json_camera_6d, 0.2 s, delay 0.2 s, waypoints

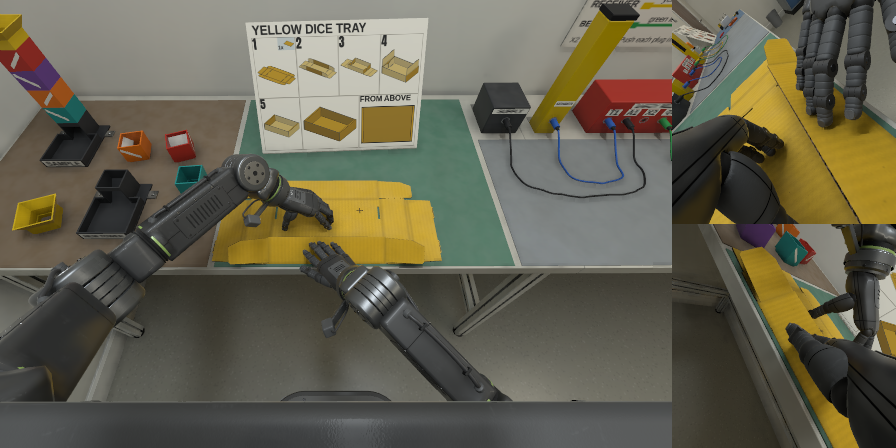R -12 125 655, -3 48 88, -55 -74 38, 26, tips 47 87 63, 22 121 81, 2 130 82, -14 122 81, -34 103 72. L -66 5 725, 1 53 85, -100 6 -2, 81, tips 13 11 103, 18 -89 104, 4 -90 105, -11 -90 102, -24 -88 86. Base. Head 0 57. Camera 1426, 0 -54 -84
{"right": {"position": [-0.012, 0.125, 0.655], "rotation": [-0.835, 0.469, -0.287, -0.549, -0.742, 0.385], "gripper": 0.026, "thumb": [0.047, 0.087, 0.063], "index": [0.022, 0.121, 0.081], "middle": [0.002, 0.130, 0.082], "ring": [-0.014, 0.122, 0.081], "little": [-0.034, 0.103, 0.072]}, "left": {"position": [-0.066, 0.005, 0.725], "rotation": [0.060, 0.844, -0.532, -0.998, 0.058, -0.021], "gripper": 0.081, "thumb": [0.013, 0.011, 0.103], "index": [0.018, -0.089, 0.104], "middle": [0.004, -0.090, 0.105], "ring": [-0.011, -0.090, 0.102], "little": [-0.024, -0.088, 0.086]}, "base": [0.000, 0.000, 0.000], "head": [-0.001, 1.001]}

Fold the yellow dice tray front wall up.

{"right": {"position": [-0.011, 0.122, 0.676], "rotation": [-0.838, 0.459, -0.296, -0.546, -0.728, 0.415], "gripper": 0.026, "thumb": [0.047, 0.087, 0.062], "index": [0.022, 0.122, 0.080], "middle": [0.001, 0.129, 0.085], "ring": [-0.017, 0.116, 0.087], "little": [-0.034, 0.103, 0.072]}, "left": {"position": [-0.068, 0.010, 0.730], "rotation": [0.050, 0.837, -0.545, -0.999, 0.034, -0.040], "gripper": 0.081, "thumb": [0.013, 0.011, 0.103], "index": [0.018, -0.089, 0.104], "middle": [0.008, -0.081, 0.107], "ring": [-0.011, -0.090, 0.102], "little": [-0.024, -0.088, 0.086]}, "base": [0.000, 0.000, 0.000], "head": [0.015, 0.995]}
